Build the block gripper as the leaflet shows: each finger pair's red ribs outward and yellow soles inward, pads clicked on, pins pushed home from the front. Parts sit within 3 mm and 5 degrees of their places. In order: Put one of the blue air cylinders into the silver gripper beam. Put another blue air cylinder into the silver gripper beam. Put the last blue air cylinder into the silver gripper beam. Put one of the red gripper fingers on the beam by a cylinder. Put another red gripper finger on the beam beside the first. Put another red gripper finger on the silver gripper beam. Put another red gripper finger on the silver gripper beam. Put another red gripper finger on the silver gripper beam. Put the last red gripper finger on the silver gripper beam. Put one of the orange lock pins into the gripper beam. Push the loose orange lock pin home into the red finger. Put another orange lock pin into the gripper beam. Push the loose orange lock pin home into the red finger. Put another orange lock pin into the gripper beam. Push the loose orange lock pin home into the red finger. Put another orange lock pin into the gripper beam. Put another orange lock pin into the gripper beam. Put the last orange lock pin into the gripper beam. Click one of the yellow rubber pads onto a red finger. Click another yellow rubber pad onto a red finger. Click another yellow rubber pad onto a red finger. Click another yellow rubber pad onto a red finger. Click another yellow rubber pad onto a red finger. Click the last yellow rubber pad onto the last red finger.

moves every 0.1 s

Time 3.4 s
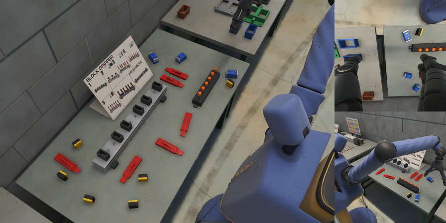C554 R611761600500600501441500419152t500408677i515590678m485590678e679661511

R500498498
R500497498
R501493499e498497504
R501487499e499491504
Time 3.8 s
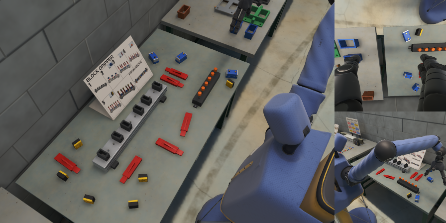C554 R611759600500600500441500419152t500408677i515590678m485590678e679660511

R500481498e499486504
R500477497e498483503
R500472498e496480502
R500474499e496480502
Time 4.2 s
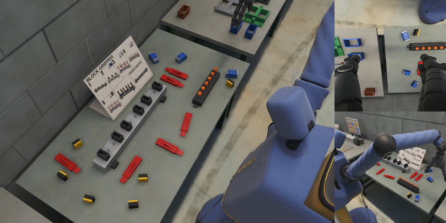C554 R611749600500600501441500419152t500408677i515590678m485590678e679651510

R500478498e497482504
R501478498e498482504
R501476498e498482503
R500478498e498483504
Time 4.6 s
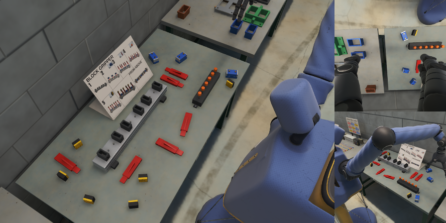C554 R611739600500600500441500419152t500408677i515590678m485590678e679642510

R500479498e498483504
R500480498e498483504
R500479498e498483504
R500478499e498482504
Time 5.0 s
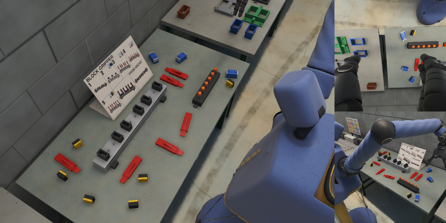C554 R611731600500600500441500419152t500408677i515590678m485590678e679633510

R500476498e498481504
R500476498e498481504
R500476498e498481503
R501478498e498482504
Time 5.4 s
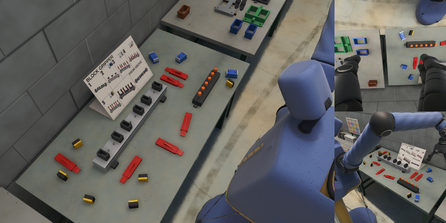C554 R611721600500600501441500419152t500408677i515590678m485590678e679623510

R501478498e498482504
R500479498e498483504
R500482498e499485505
R500488498e499490506
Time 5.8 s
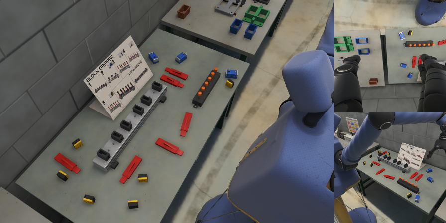C554 R611713600500600500441500419152t500408677i515590678m485590678e679615510

hold
hold
hold
hold
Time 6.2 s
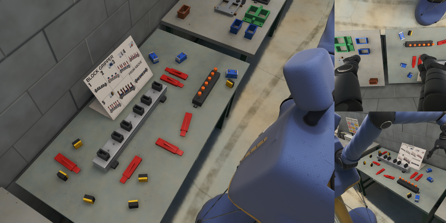C554 R611713600500600500441500419152t500408677i515590678m485590678e679613511

hold
B500500499
B500502490
B500507474
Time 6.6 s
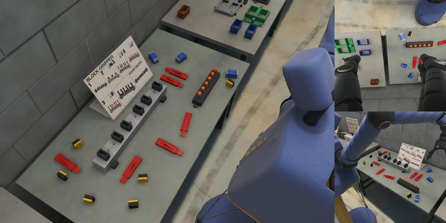C554 R616713600500600500439500421152t500408677i515590678m485590678e681613509

B501511460
B501512454
B500510458
B500507472
